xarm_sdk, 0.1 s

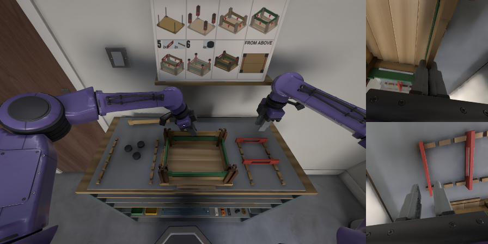R 530 -361 142, 0 0 -100, -100 2 0, 26. L 515 -56 121, -1 -43 -90, 100 -3 0, 7. Base. Camera 130 -2 592, 69 -1 -72, -1 -100 0
right.set_servo_cartesian([530.3, -361.4, 142.3, 180.0, 0.0, -91.2])
right.set_gripper_position(233)
left.set_servo_cartesian([514.8, -56.4, 120.8, 180.0, 25.4, 88.5])
left.set_gripper_position(61)
base.move(0.0, 0.0, 0.0)

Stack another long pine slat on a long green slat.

right.set_servo_cartesian([530.7, -361.2, 142.2, 179.9, 0.0, -91.3])
left.set_servo_cartesian([515.0, -56.5, 119.8, 180.0, 25.9, 88.5])
left.set_gripper_position(0)
